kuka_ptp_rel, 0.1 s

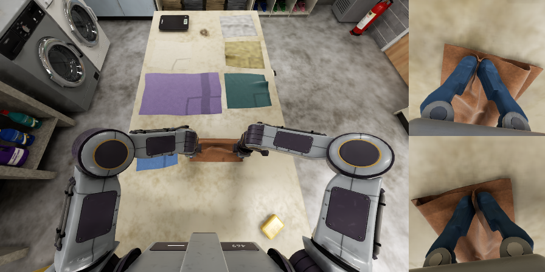R joints 110 24 47 103 53 -10 -104, 379 -168 839, 0 -1 -100, -100 1 0, 2. L joints 115 -3 40 95 37 -21 -84, 378 58 839, 0 0 -100, 100 -1 0, 2. Torso joints 463. Base. Head 0 69. Camera 216 0 1480, 36 0 -93, 0 -100 0

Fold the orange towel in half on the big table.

R: PTP_REL {A1 -0.48, A2 -1.10, A3 -0.30, A4 -3.15, A5 0.61, A6 -4.44, A7 -1.74}
R: GRIP(0.0)
L: PTP_REL {A1 -0.78, A2 -0.46, A3 -0.47, A4 -2.91, A5 0.03, A6 -4.47, A7 -1.40}
L: GRIP(0.3)
